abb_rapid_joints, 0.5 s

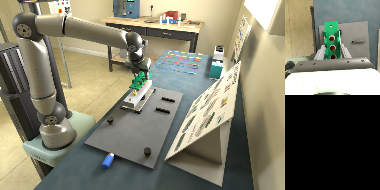R joints -43 -3 -13 108 27 62 111, 366 295 136, 0 47 -88, 100 0 0, 50. Torso joints 318. Camera 662 -438 529, -31 78 -54, 92 38 2
MoveAbsJ [-43.3,-2.8,-12.6,107.8,26.7,62.5,110.7], vmax, fine, tool0;
g_MoveTo 49.5;
Set_torso [318.3];

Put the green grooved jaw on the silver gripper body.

MoveAbsJ [-43.3,-2.8,-12.5,108.3,26.0,62.5,110.2], vmax, fine, tool0;
g_MoveTo 41.8;
